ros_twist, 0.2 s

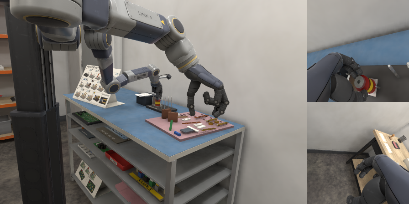R 492 -240 257, 1 0 -100, 100 0 1, 49, tips 15 14 125, 24 79 126, 6 78 125, -10 40 66, -21 40 60. L 385 661 81, 0 2 -100, -26 -97 -2, 34, tips 16 -22 124, 24 -72 125, 6 -71 126, -9 -40 65, -21 -39 59. Base. Camera 344 -817 428, 1 97 -25, 100 0 4

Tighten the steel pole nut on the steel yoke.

right_twist: {linear: {x: 0.000, y: 0.000, z: 0.000}, angular: {x: 0.00, y: 0.00, z: 0.00}}
right_gripper: {position: 0.049}
right_thumb: {thumb_x: 0.000, thumb_y: 0.000, thumb_z: 0.000}
right_index: {index_x: 0.000, index_y: 0.000, index_z: 0.000}
right_middle: {middle_x: 0.000, middle_y: 0.000, middle_z: 0.000}
right_ring: {ring_x: 0.000, ring_y: 0.000, ring_z: 0.000}
right_little: {little_x: 0.000, little_y: 0.000, little_z: 0.000}
left_twist: {linear: {x: 0.000, y: 0.000, z: 0.000}, angular: {x: -0.01, y: 0.00, z: 0.01}}
left_gripper: {position: 0.033}
left_thumb: {thumb_x: -0.005, thumb_y: -0.003, thumb_z: 0.000}
left_index: {index_x: 0.000, index_y: 0.005, index_z: 0.000}
left_middle: {middle_x: 0.000, middle_y: 0.010, middle_z: 0.000}
left_ring: {ring_x: 0.000, ring_y: 0.000, ring_z: 0.000}
left_little: {little_x: 0.000, little_y: 0.000, little_z: 0.000}
cmd_vel: {linear: {x: 0.000, y: 0.000}, angular: {z: 0.00}}
